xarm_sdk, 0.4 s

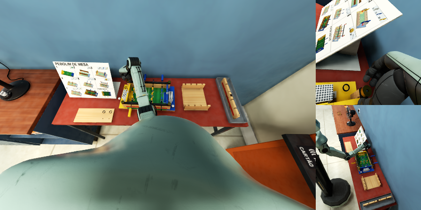R 656 375 108, 1 0 -100, 49 87 0, 39, tips 19 27 149, 31 85 150, 8 85 150, -13 49 79. Base. Head 10 62. Camera 93 11 807, 46 8 -88, 17 -99 0
arm.set_servo_cartesian([655.8, 374.9, 107.7, 180.0, 0.3, 150.7])
arm.set_gripper_position(290)
arm.move_thumb(19.4, 26.7, 148.6)
arm.move_index(31.2, 85.0, 149.9)
arm.move_middle(8.4, 85.3, 149.9)
arm.move_ring(-13.0, 48.8, 79.3)
base.move(0.0, 0.0, 0.0)
head.move(9.9, 62.1)

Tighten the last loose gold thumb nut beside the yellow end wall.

arm.set_servo_cartesian([656.7, 373.9, 108.9, 179.8, 0.1, 182.6])
arm.set_gripper_position(256)
arm.move_thumb(19.4, 30.7, 148.6)
arm.move_index(30.2, 81.0, 149.9)
arm.move_middle(8.3, 81.3, 149.9)
arm.move_ring(-13.0, 48.0, 79.0)
head.move(10.0, 62.1)
